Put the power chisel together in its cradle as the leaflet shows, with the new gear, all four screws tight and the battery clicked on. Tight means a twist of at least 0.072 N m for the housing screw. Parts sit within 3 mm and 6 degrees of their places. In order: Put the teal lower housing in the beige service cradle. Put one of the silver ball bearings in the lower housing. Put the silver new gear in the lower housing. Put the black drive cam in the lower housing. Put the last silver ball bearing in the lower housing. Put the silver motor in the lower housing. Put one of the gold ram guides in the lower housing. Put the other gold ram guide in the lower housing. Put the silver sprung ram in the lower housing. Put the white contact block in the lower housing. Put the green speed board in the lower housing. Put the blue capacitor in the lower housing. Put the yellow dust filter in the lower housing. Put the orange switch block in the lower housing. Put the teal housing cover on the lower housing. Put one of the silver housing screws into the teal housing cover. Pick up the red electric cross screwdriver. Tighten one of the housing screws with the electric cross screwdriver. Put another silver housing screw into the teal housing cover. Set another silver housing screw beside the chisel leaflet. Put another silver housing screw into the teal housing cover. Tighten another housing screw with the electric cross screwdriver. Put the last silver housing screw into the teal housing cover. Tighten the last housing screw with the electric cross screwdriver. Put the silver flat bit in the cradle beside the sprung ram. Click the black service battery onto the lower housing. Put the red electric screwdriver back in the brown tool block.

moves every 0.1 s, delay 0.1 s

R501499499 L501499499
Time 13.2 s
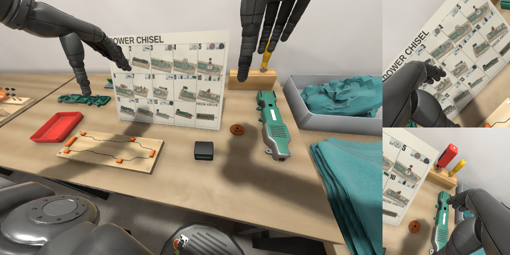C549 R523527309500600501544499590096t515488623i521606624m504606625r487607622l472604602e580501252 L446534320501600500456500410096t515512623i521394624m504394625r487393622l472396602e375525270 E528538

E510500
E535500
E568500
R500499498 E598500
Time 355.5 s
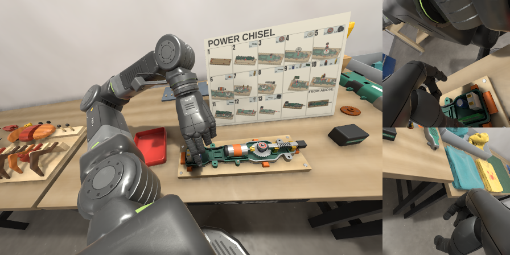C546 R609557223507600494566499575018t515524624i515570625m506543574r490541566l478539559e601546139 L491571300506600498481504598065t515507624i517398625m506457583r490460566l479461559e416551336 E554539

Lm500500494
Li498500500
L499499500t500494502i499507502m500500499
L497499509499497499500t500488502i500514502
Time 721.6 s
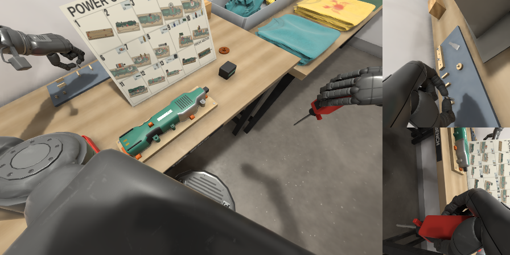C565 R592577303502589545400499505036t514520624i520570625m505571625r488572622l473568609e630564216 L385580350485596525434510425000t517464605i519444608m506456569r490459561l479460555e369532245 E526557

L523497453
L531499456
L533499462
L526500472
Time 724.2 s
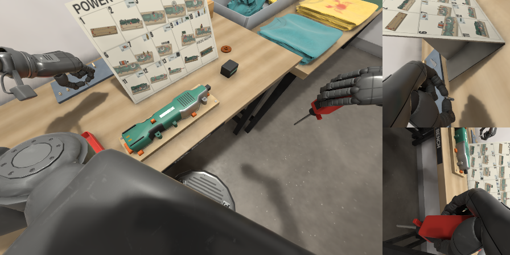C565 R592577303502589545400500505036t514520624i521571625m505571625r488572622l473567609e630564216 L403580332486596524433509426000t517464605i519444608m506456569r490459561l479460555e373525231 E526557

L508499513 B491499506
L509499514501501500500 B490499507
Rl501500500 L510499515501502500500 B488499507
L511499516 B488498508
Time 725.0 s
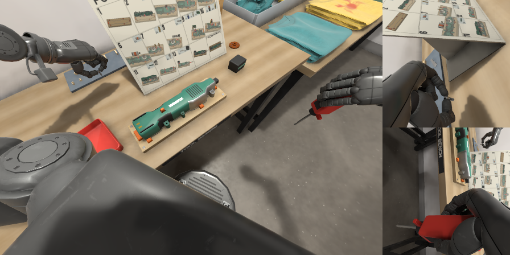C565 R592577303502589545400500505036t514520624i521571625m505572625r488572622l473567609e630564216 L412580345487596525430509429000t517464605i519444608m506456569r490459561l479460555e370525248 E526557

L514499520501502500500 B484498510
L515499520501502500500 B484498510
L516499520501502500500 B484498510
L516499521500502500500 B484498511
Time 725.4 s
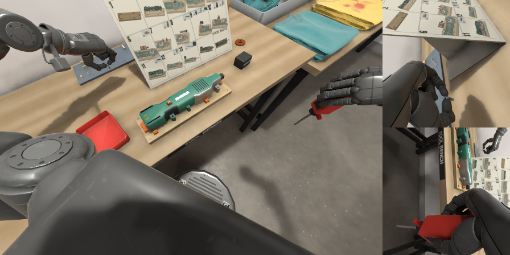C565 R592577303502589545400500505036t514520624i521571625m505572625r488572622l473567609e630564215 L418580354488596526428509431000t517464605i519444608m506456569r490459561l479460555e370527259 E526557

L517499522500502500500 B484498511
L517499522501503500500 B483498511
L518499522 B482498511
L517498520500502500500 B483497511
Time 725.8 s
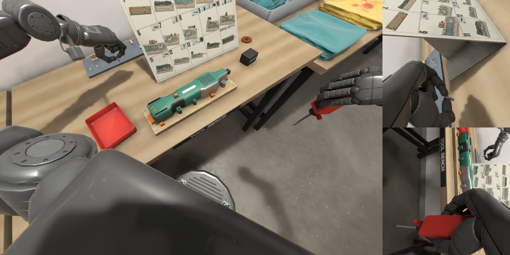C565 R592577303502589545400500505036t514520624i521571625m505572625r488572622l473567609e630564215 L425580363489596526426509434000t517464605i519444608m506456569r490459561l479460555e370533271 E526557

L518498521500503501500 B483497511
L519499521 B483498511
L519499521501502500500 B482498511
L518499521501502499500 B482498512
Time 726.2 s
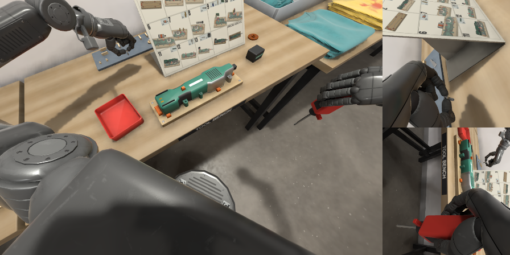C565 R592577303502589545400499505036t514520624i521571625m505572625r488572622l473567609e629564215 L432580373489596526424509436000t517464605i519444608m506456569r490459561l479460555e373541283 E526557

L517498519501503500500 B483498511
L518498520 B484498511
Ri499478493l502499499 L519499519500502500500 B484497511
L518499518500502500500 B484497511
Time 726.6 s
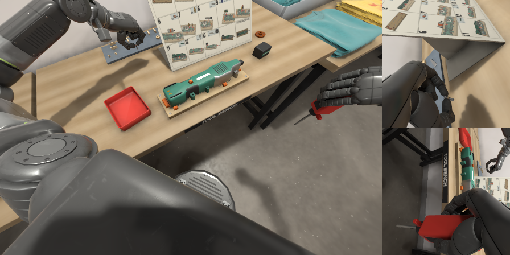C565 R592577303502589545400500505036t514520624i521571625m505572625r488572622l473567609e630564215 L439580382490596527422509439000t517464605i519444608m506456569r490459561l479460555e379550295 E526557

L518498517500502500500 B484498510
Rl501500500 L517497516501502500500 B485498509
L516499516501502500500 B486498509
L516499516501502500500 B486498509
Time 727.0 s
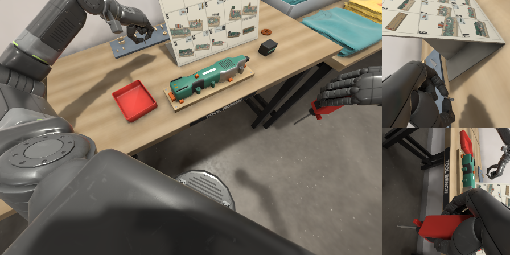C565 R592577303502589545400500505036t514520624i521571625m505571625r487572622l474567609e630564215 L446580389491596527420509441000t517464605i519444608m506456569r490459561l479460555e387556304 E526557

L516498515500502500500 B486499509
L514498513 B487499508
L513498512501502500500 B488498508
L512499512 B489498507
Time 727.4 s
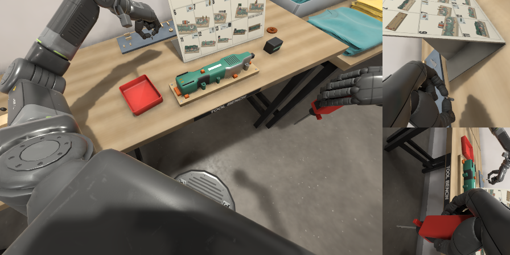C565 R592577303502589545400500505036t514520624i521571625m505572625r487572622l474568609e630564215 L453580396492596527418509443000t517464605i519444608m506456569r490459561l479460555e394560311 E526557

L512499511500501500500 B490499507
L511499509500501500500 B491499506
L510499508 B492499506
Rm501490497r500496499l500501500 L509498507501501500500 B492499505
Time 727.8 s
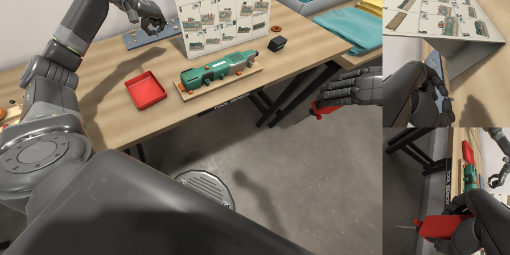C565 R592577303502589545400500505036t514520624i521571625m505571625r487572622l474568609e630564215 L457580401492596527417509445000t517464605i519444608m506456569r490459561l479460555e400561316 E526557

L508498506 B493499504
L506499505500501500500 B494499503
L505498504 B496499503
L504499503 B497500503
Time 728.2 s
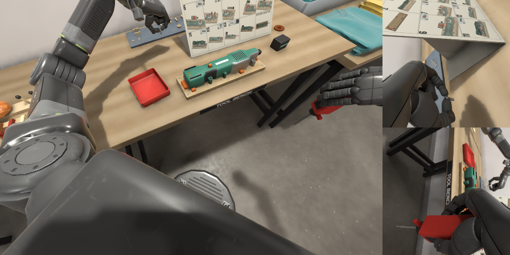C565 R592577303502589545400499505036t513520624i521571625m505572625r487572622l473569609e630564215 L460580404493596527416509446000t517464605i519444608m506456569r490459561l479460555e403561319 E526557

L502499502 B498500502
L501499501
hold
hold
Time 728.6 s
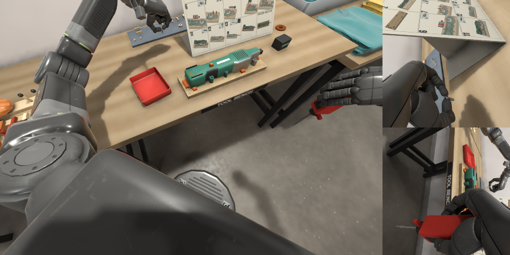C565 R592577303502589545400499505036t513520624i521571625m505572625r487572622l473569609e630564215 L461580405493596527416509446000t517464605i519444608m506456569r490459561l479460555e405561320 E526557

hold
L505497487
L512494475
L518492463
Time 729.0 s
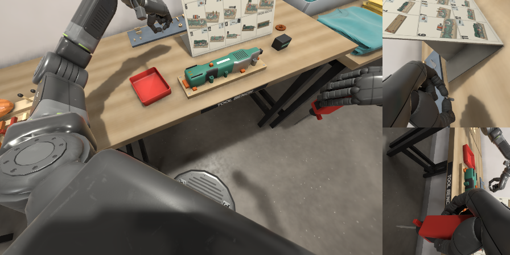C565 R592577302502589545400499505036t513520624i521571625m505572625r487572622l473569609e630564215 L465579398493596528416509446000t517464605i519444608m506456569r490459561l479460555e402561318 E526557

L522490457
L524489454
L525489454
L527492455501500500500
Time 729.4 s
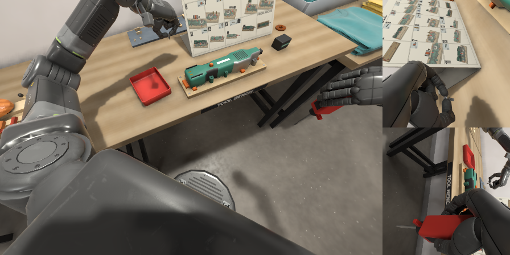C565 R592577303502589545400499505036t513520624i521571625m505572625r487572622l473569609e630564215 L474575382493596528416510446000t517464605i519444608m506456569r490459561l479460555e399561316 E526557

L530495457502501501500
L532498458504501501500
L533499460505501501500
L535500460505501502500
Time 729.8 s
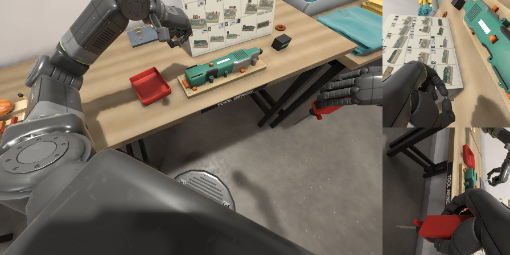C565 R592577303502589545400499505036t513520624i521571625m505572625r487572622l473569609e630564215 L487574365492594533416511447000t517464605i519444608m506456569r490459561l479460555e402562318 E526557

L536499461505501502500e528504517
L537499461505501502500
L536501463505501501500
L535512471503501501500
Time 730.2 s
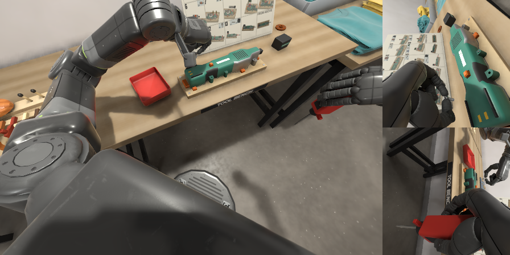C565 R591577303502589545400499505036t513520624i521571625m505572625r487572622l473569609e630564215 L502574350490591540415513449000t517464605i519444608m506456569r490459561l479460555e415564325 E526557

L532523480502501501500
L523525489
L512520494
L504511498
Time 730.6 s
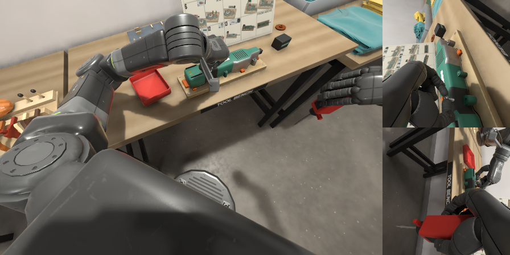C565 R591577302502589545400499505036t513520624i521571625m505572625r487572622l474569609e629564215 L513585345489590542414513450000t517464605i519444608m506456569r490459561l479460555e425570327 E526557

L500504499
hold
hold
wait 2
L498498499
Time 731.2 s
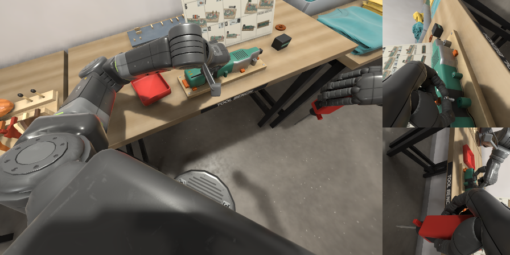C565 R591577303502589545400499505036t513520624i521571625m505572625r487572622l474569609e630564215 L513585345489590542414513450000t517464605i519444608m506456569r490459561l479460555e425571327 E526557

hold
L498498499
Rt504538486l501499500 L498499499
hold
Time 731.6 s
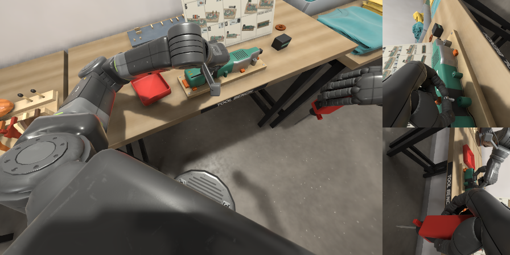C565 R591577303502589545400499505036t513520624i521571625m505572625r487572622l474569609e630564215 L512585345489590542414513450000t517464605i519444608m506456569r490459561l479460555e425571327 E526557

hold
L500500499
L500502499
L499503499
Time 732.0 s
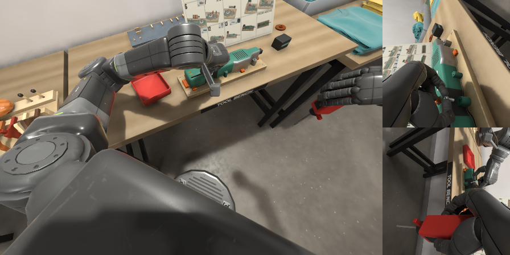C565 R591577303502589545400499505036t514520624i521571625m506572625r487572622l474568609e630564215 L513585344489590542414513450000t517464605i519444608m506456569r490459561l479460555e425571327 E526557

L499504499
L499504499
L499504499
L499503500
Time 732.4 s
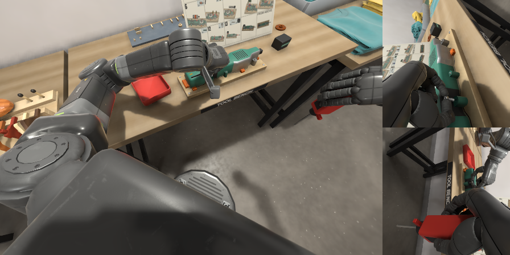C565 R591577303502589545400499505036t514520624i521571625m506572625r487572622l474568609e630564215 L512588344489590542414513450000t517464605i519444608m506456569r490459561l479460555e424572326 E526557

hold
L499500500
hold
hold
L499500500
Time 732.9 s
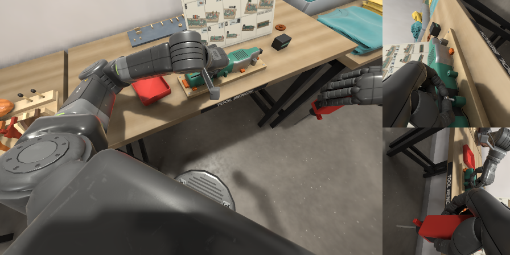C565 R591577303502589545400499505036t514520624i521571625m506572625r487572622l474568609e630564215 L512588345489590542414513450000t517464605i519444608m506456569r490459561l479460555e424573326 E526557

L499501500
L499502500
L499502500
L498502500
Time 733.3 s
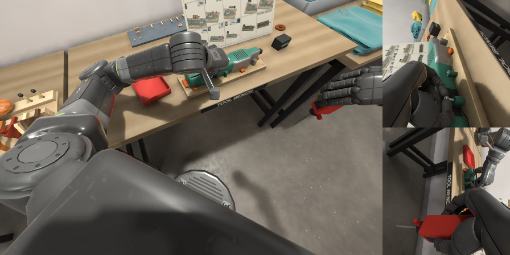C565 R591577303502589545400499505036t514520624i521571625m506572625r487572622l474568609e630564215 L513589345489590542414513450000t517464605i519444608m506456569r490459561l479460555e424573326 E526557

L498502499
hold
hold
hold
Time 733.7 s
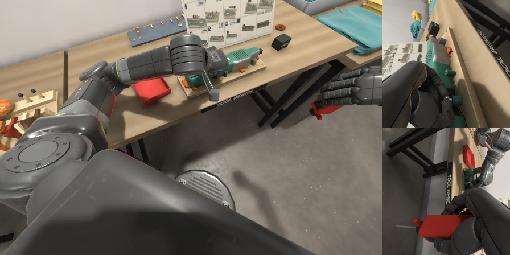C565 R591577303502589545400499505036t514520624i521571625m506572625r487572622l474568609e630564215 L512590345489590542414513450000t517464605i519444608m506456569r490459561l479460555e424573326 E526557

hold
L498499500
Lt500499500i500501500
Lt500501500i500499500
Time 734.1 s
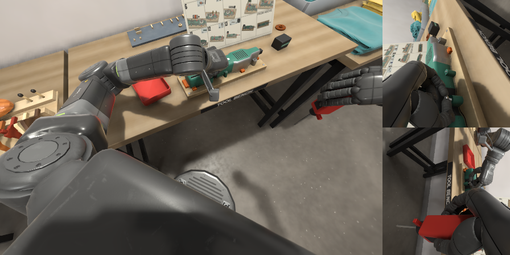C565 R591577303502589545400499505036t514520624i521571625m506572625r487572622l474568609e629564215 L512590345489590542414513450000t517464605i519444608m506456569r490459561l479460555e423573326 E526557

Lt500502500i500498500
Lt500503501i500498500
Rt503538486l499500500 Lt500504501i500497500
Li499497500
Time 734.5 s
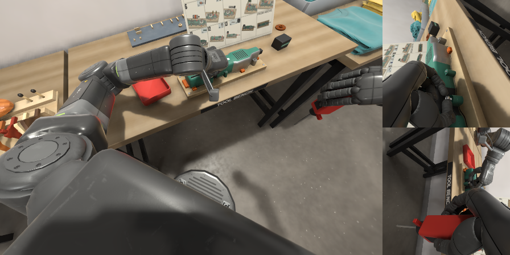C565 R591577303502589545400499505036t514520624i521571625m506572625r487572622l474568609e630564215 L512590345489590542414513450003t518467606i519442608m506456569r490459561l479460555e423573326 E526557

Lt499503500i499497500
Rt503538486i499477493m499488496l500499500 Lt499502499i499497500
Lt500501499
hold
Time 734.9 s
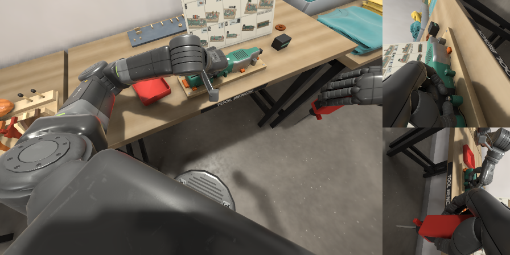C565 R592577303502589545400499505030t514525624i519569625m504570625r487570621l473568609e630564215 L512590345489590542414513450007t517469605i518439607m506456569r490459561l479460555e423573326 E526557

L499497499t500499500
Rt505536486i501478493m500488496r501496499l500499500 L500495498
L500490497t500498500
L501486496i500499500m500500501r500500501l500500501
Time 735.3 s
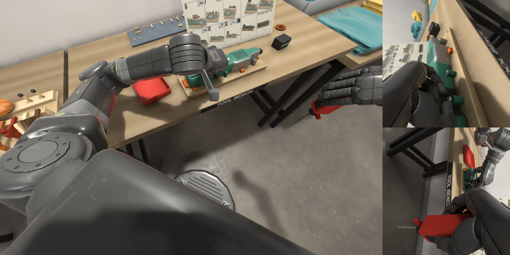C565 R591577303502589545400499505029t515525624i521569625m504570625r488570621l473567609e630564215 L512588344489590542414513450006t517468605i518438607m506456569r490459561l479460555e424573326 E526557

L501482496t500500501m500500503r500501503l500501502e506489505
Rt503535486l500498500 L501481496m500501504r500501504l500501503
L500483496m500500504l500501503
L499488497r500500502
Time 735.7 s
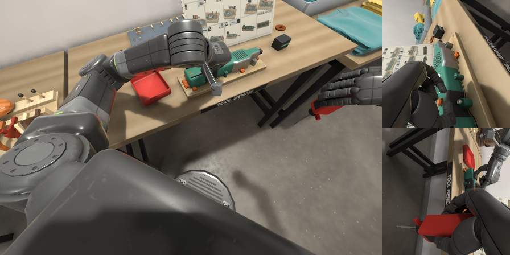C565 R591577303502589545400499505029t515525624i521569625m504570625r488569621l472566609e630564215 L513581343489590542414513450006t517468606i518437607m506457573r490460565l479461558e427569328 E526557

L498493498
Rl500498500 Lm500500501
hold
hold
hold
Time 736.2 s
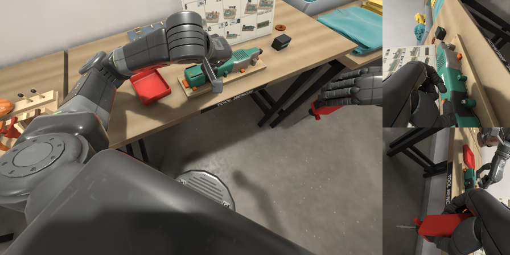C565 R592577303502589545400499505029t515525624i521569625m504570625r488569621l472564609e630564215 L513580342489590542414513450006t517468606i518437607m506456574r490460565l479461559e427568329 E526557

hold
hold
hold
hold
Rt502535486l502499500
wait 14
Rt501535486
L494497504
L486493512498500499500
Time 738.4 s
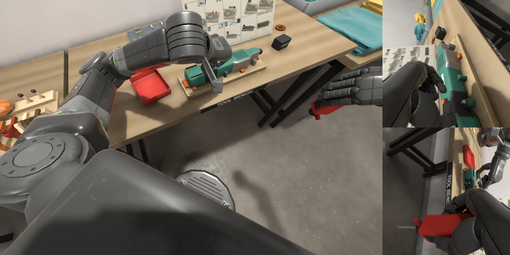C565 R592577303502589545400499505029t515525624i521569625m504570625r488569621l473564609e630564215 L513580343489590542414513450006t517468606i518437607m506456574r490460565l479461559e426568328 E526557

L474489522496500499500
L463487529494501500500
L457488534494501500500
L457491536494501499500
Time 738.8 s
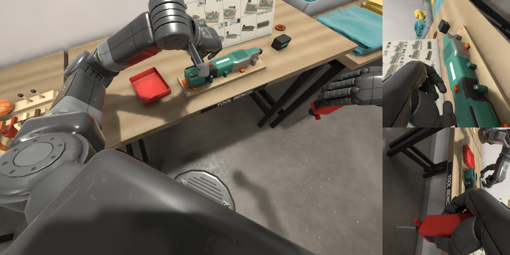C565 R592577303502589545400499505029t515525624i521569625m504570625r488569621l473564609e630564215 L501576352490593536414510450006t517468606i518437607m506456574r490460565l479461559e412564324 E526557

L459494537495501498500
L461497539495501498500
L463500540495501498500
L464503541495501498500
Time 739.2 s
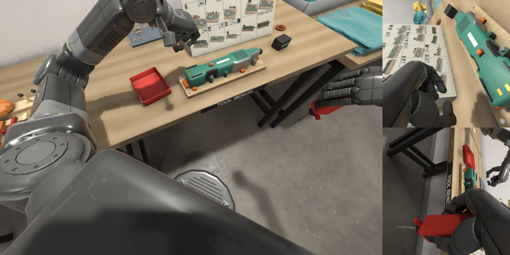C565 R592577303502589545400499505029t515525624i521569625m504570625r488569621l473564609e630564215 L485574368492595529413508451006t517468606i518437607m506456574r490460565l479461559e401562317 E526557

L466504543496501498500
L470503545497502498500e502497502
L473504548497502499500
L475504548497502499500
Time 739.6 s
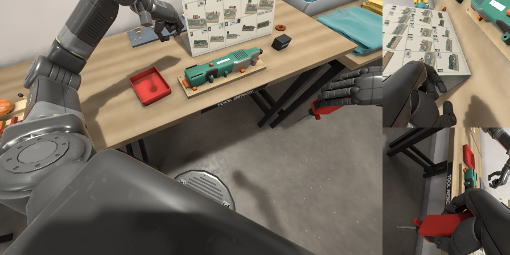C565 R592577303502589545400499505029t515525624i521569625m504570625r488569621l473564609e630564215 L470577389496597522412507452006t517468606i518437607m506456574r490460565l479461559e401561317 E526557

L476505547497501498500
L476504547497501498500
L480503541498501499500
L485501529499501500500
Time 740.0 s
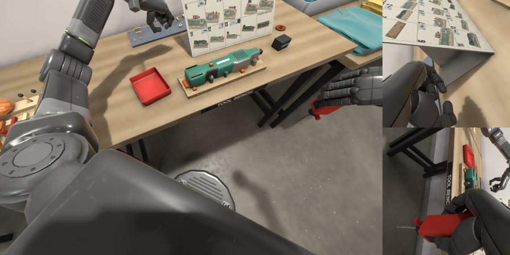C565 R592577303502589545400500505029t515525624i521569625m504570625r488569621l473564609e630564215 L460579408500599517412508454006t517468606i518437607m506456574r490460565l479461559e412560324 E526557

L491500516500501500500
hold
hold
hold
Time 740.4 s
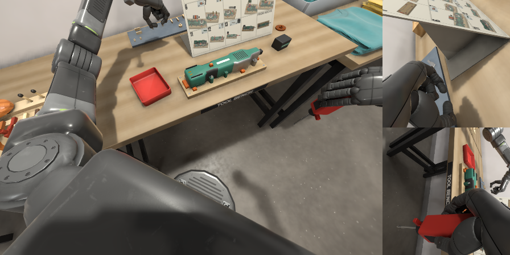C565 R592577302502589545400499505029t515525624i521569625m504570625r488569621l473564609e630564215 L458579412500599517411508455006t517468606i518437607m506456574r490460565l479461559e415558326 E526557

Rt501536486i499478493m501487496r499498500
hold
L500498498
hold
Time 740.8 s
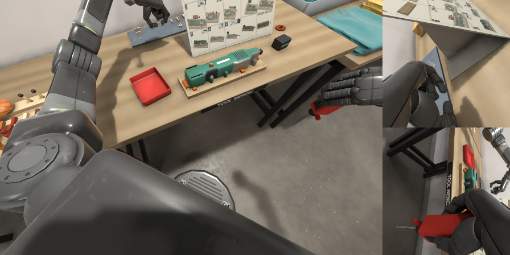C565 R592577303502589545400499505029t515525624i520569625m505570626r487570622l473564609e630564215 L458579412500599517411508455006t517468606i518437607m506456574r490460565l479461559e415558326 E526557

hold
Rm500488496r500496499 L500499499
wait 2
L499498498
L498498497 B501500499
L496498495 B503500498
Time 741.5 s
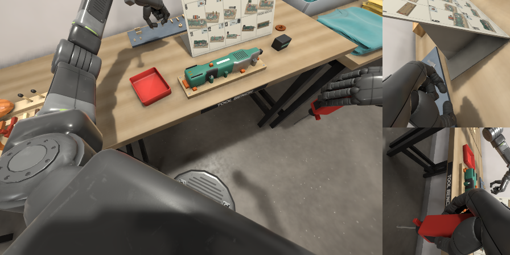C565 R592577303502589545400499505029t515525624i520569625m505570626r487569622l473564609e630564215 L458579412500599517411508455006t517468606i518437607m506456574r490460565l479461559e415558326 E526557

L496499495500499500500 B504500498
L495500494 B505501497
L493499492 B506501497
L491498491500499500500 B507501496
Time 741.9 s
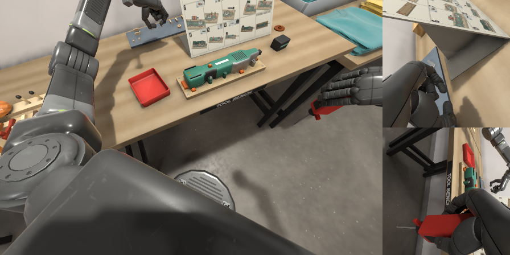C565 R592577303502589545400499505029t515525624i520569625m505570626r487569622l473564609e630564215 L456579410499599517412507454006t517468606i518437607m506456574r490460565l479461559e411559325 E526557

L490498490 B508501495
L490498489500499500500 B508501494
L488499488500499500500 B509501494
L487499487 B510501494
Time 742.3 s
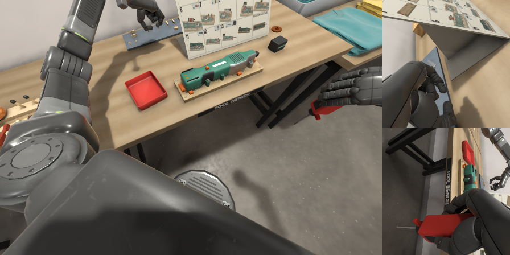C565 R592577303502589545400499505029t515525624i520569625m505570626r487569622l473564609e630564215 L452579406499599517412507453006t517468606i518437607m506456574r490460565l479461559e406560321 E526557

L487498486500498500500 B511501493
L486499485 B512501493
L485499484499498500500 B513501492
L484499483 B514501492
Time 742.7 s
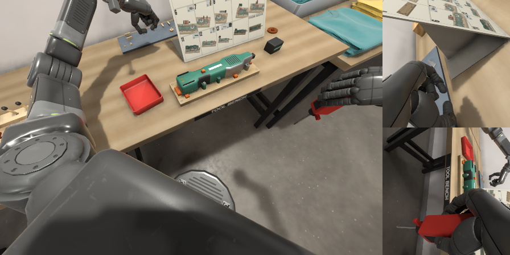C565 R592577303502589545400499505029t515525624i520569625m505570626r487569622l473564609e630564216 L446579401499598517413507451006t517468606i518437607m506456574r490460565l479461559e399560316 E526557

L484498482500498500500e478494482 B515501491
L482498481500498500500 B515501491
L482499481500498500500 B515502491
L482499479500498499500 B516502490
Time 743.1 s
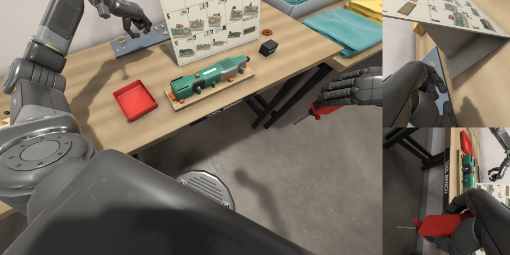C565 R592577303502589545400499505029t515525624i520569625m505570626r487569622l473564609e630564216 L439579393498599517415507448006t517468606i518437607m506456574r490460565l479461559e389558308 E526557

L482499479500498499500 B516501490
L482499479500498500500 B517501490
L482498478500498500500 B517502490
L482498478499498500500 B517502489
